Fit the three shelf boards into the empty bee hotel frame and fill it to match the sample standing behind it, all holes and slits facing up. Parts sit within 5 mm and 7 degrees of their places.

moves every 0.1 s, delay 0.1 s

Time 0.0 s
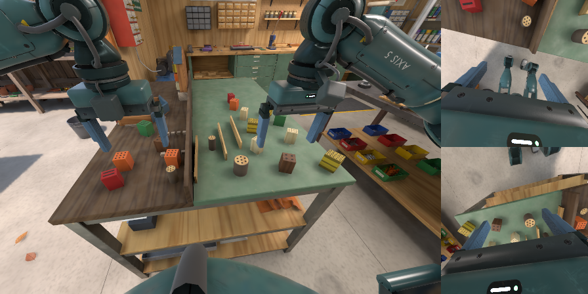C540 R537555319500600499401500486110e603532304 L454553314500600500599500515110e392517278 E492540

hold
R500498500 L500498500
R500492500e500492500 L500492500e500492500
R500484500e500484500 L500485500e500484500
R500478500e500478500 L500478500e500478500
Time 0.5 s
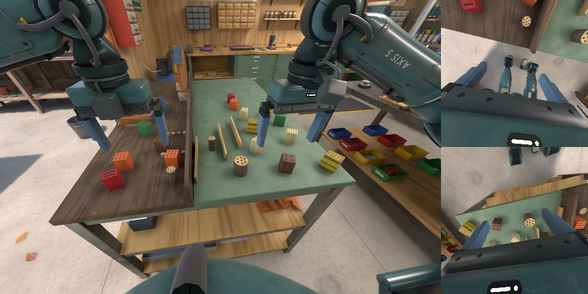C540 R537554319500600499401500486110e603532304 L454553314500600500599500515110e392517278 E492540

R500474500e499476500 L500473500e501476500
R500475500e499477501 L500475500e501478500
R500478500e500479500 L500479500e500480500
R500481500e500480500 L500481500e500480500
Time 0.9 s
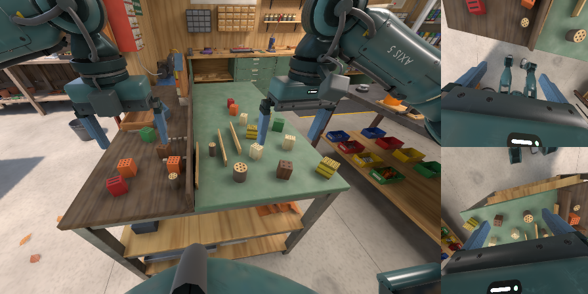C540 R537553319500600499401500486110e603531304 L454552314500600500599500515110e392517278 E492540

R500480500e500480500 L500479500e500479500
R500480500e500480500 L500479500e500479500
R500480500e500480500 L500480500e500480500
R500480500e500480500 L500481500e500480500
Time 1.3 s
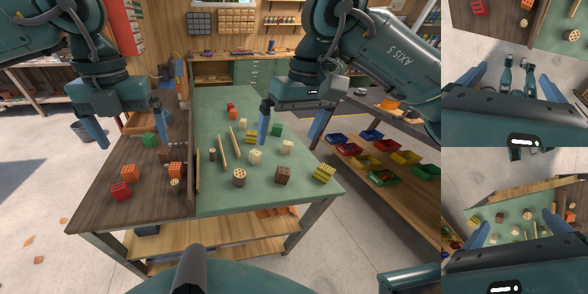C540 R537553319500600499401500486110e603531304 L454552314500600500599500515110e392517278 E492540

R500480500e500480500 L500481500e500480500
R500484500e501481500 L500484500e499481500
R500491500e502488499 L500491500e499487500
L500497500
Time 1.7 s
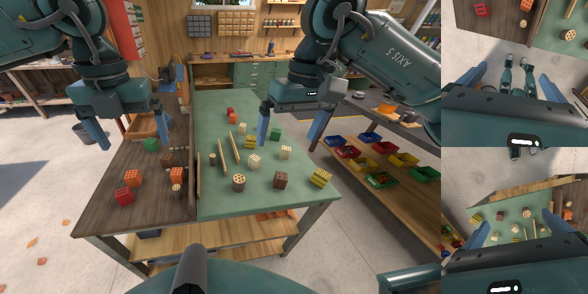C540 R537554319500600499401500486110e603532304 L455553314500600500599500515110e392517278 E492540

hold
R500500500
hold
hold
E507500
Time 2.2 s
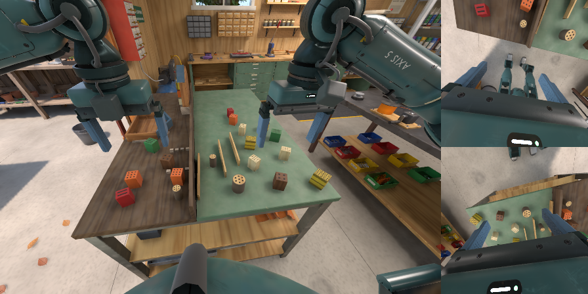C540 R537554319500600499401500486110e603532304 L454553314500600500599500515110e392517278 E492540

E523501
E535501
E533501
hold
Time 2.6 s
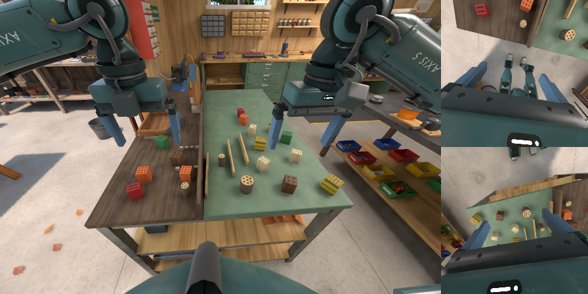C540 R547554314500600499400500497110e611532292 L464553319500600500600500504110e398517290 E498540

hold
hold
hold
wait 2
R503507500500507500500e506498494 L494508499500493500500
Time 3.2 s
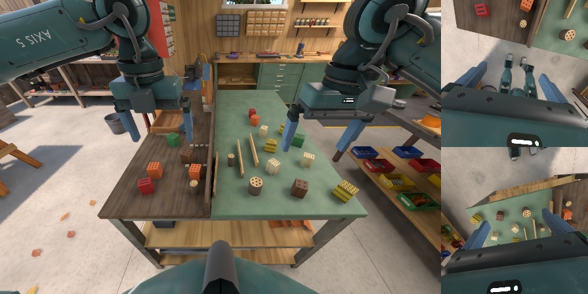C540 R550554313500600499400500500110e613532288 L467553320500600500600500501110e400517293 E500540

R506515501500514500500e511495488 L489516498500486500500
R508519501500518500500e512496486 L486519498500482500500
R508519501500518500500e512497486 L485519498500482500500
R508519501500518500500e510496487 L485519498500482500500
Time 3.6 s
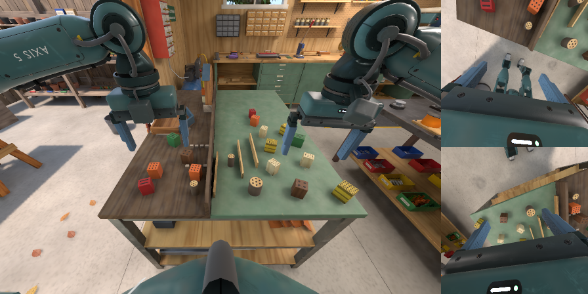C540 R552561313500600499402500520110e617531283 L463560319500600500598500521110e395520290 E500540

R508519501500518500500e510496487 L486519498500482500500
R508519501501518500500 L486520498500482500500
R508519501501518500500 L486520499500482500500
R508519501500518500500 L486519498500482500500
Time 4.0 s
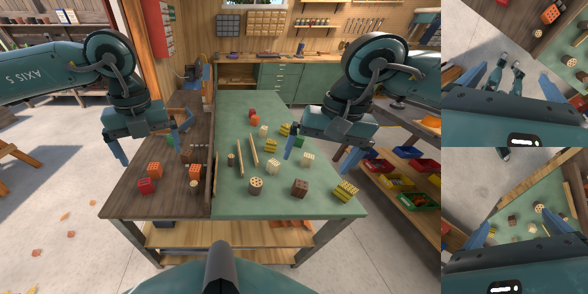C540 R555569313500600500411500545110e621531279 L457568318500600500589500546110e389524286 E500540

R508519501500518500500 L486519498500482500500
R508519501500518500500 L486519498500482500500
R508518501500517500500 L486520498500482500500
R508519501500517500500 L486520498500482500500
